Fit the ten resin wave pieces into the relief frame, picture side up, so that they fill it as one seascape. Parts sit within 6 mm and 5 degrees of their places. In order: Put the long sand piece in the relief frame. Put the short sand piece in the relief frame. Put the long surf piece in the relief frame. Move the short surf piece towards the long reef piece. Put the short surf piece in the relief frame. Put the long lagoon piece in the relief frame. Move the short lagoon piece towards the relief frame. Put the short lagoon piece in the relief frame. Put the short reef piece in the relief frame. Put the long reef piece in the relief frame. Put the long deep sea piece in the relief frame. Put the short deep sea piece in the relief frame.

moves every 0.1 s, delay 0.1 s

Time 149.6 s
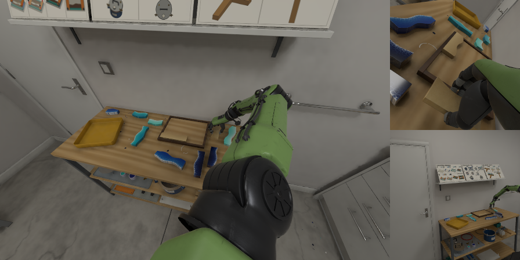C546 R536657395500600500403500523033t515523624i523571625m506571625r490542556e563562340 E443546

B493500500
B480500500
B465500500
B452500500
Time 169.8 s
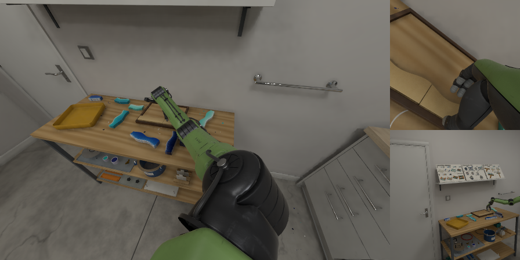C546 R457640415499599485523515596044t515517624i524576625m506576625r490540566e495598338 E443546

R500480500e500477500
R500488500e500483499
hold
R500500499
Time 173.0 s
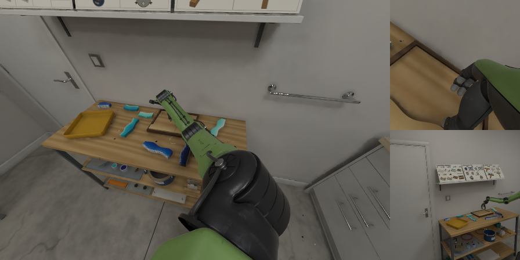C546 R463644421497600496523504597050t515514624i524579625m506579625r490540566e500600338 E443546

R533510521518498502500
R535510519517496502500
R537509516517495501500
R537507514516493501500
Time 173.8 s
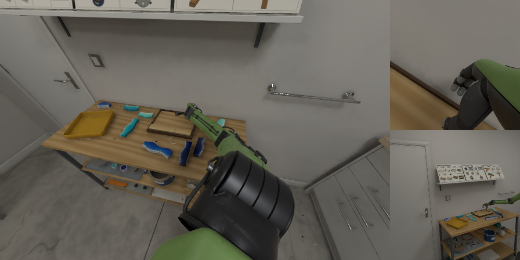C546 R491650435491592538508462592050t515514624i524580625m506580625r490540566e534606333 E443546

R533499500508487498500
R532500497506486497500
R530499496504486497500
R528500495502486496500
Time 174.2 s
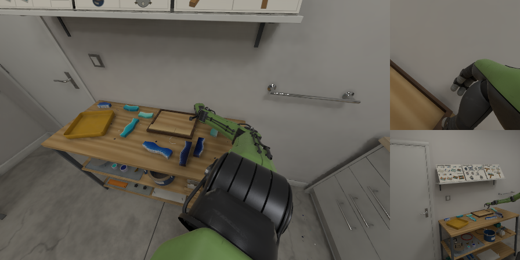C546 R504649435486588546490453588050t515514624i524580625m506580625r490540566e550600332 E443546

R525500494501488496500
R522501494499489496500
R519500494498490497500
R517500494498491497500
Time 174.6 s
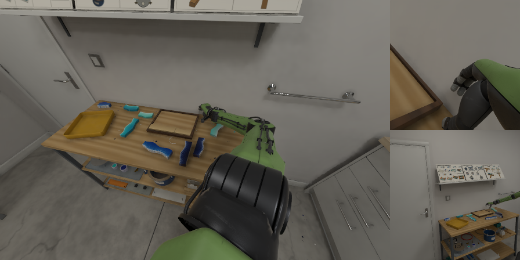C546 R514650433483588544473453584050t515514624i524580625m506580625r490540566e560591332 E443546

R516499494497492496500
R515499493497492496500
R515499492496492496500
R515500491495492496500
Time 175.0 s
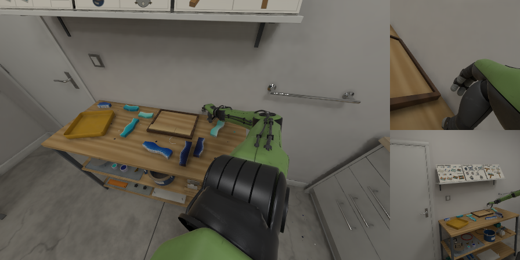C546 R521650430483591538460458582050t515514624i524580625m506580625r490540566e565583333 E443546

R515500490495491495500
R514500490494491495500
R515500490494492495500
R515500490493493495500
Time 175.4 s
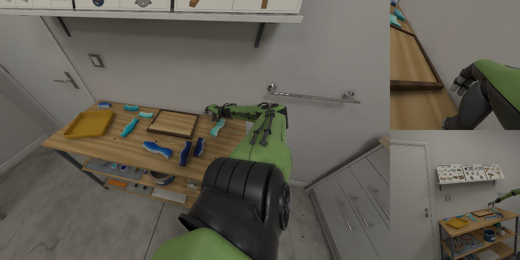C546 R527650426485594529448467579050t515514624i524580625m506580625r490540566e566575335 E443546

R514500489493493495500
R513500489492493494500
R514501488491493494500
R514501488491493494500
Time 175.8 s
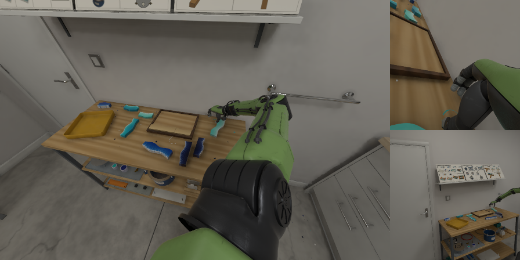C546 R533650421490598518438479576050t515514624i524580625m506580625r490540566e566568337 E443546

R514500489491493494500
R512500489491494494500
R510500490492495494500
R507500492494496495500
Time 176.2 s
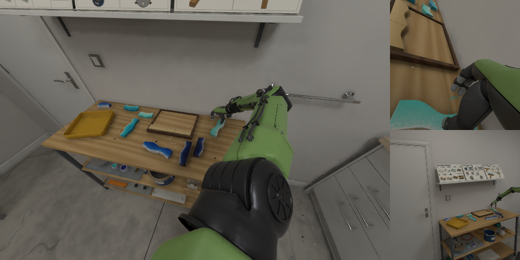C546 R539651416496600505431494572050t515514624i524580625m506580625r490540566e563563340 E443546

R505500495496498497500
R503500497
hold
hold
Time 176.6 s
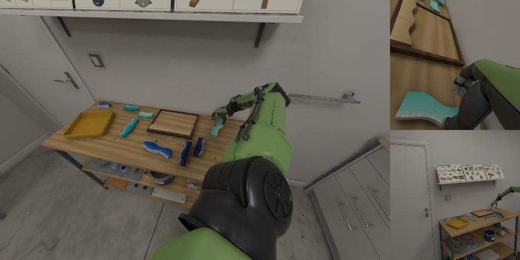C546 R541651414500600500428500570050t515514624i524580625m506580625r490540566e561561341 E443546

hold
R500502500
R500508500e499508501
R500517500e500516500
R500524500e500522500
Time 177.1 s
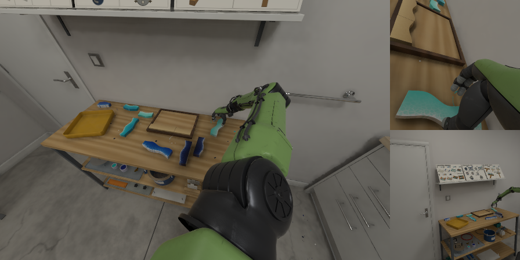C546 R541651414500600500429500570050t515514624i524580625m506580625r490540566e561560341 E443546

R500526501e500524500
R500524501e499523500
R500518500e498520501
R500509500
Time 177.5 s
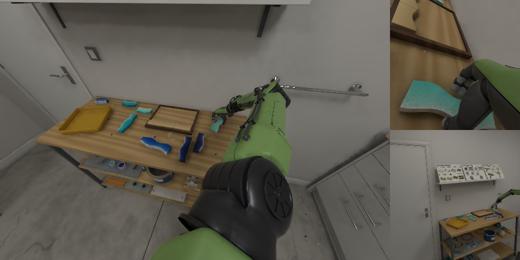C546 R541651414500600500429500570050t515514624i524580625m506580625r490540566e561559341 E443546

hold
hold
hold
hold
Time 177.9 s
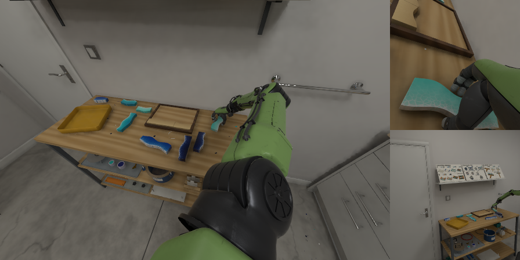C546 R541651414500600500429500570050t515514624i524580625m506580625r490540566e561561341 E443546

R499500500t500504500i500497500m500496500
Rt500512500i500488500m500488500
Rt500512500i500488500m500488500
Rt500511500i500488500m500487500
Rt500503499i500499499m500497498
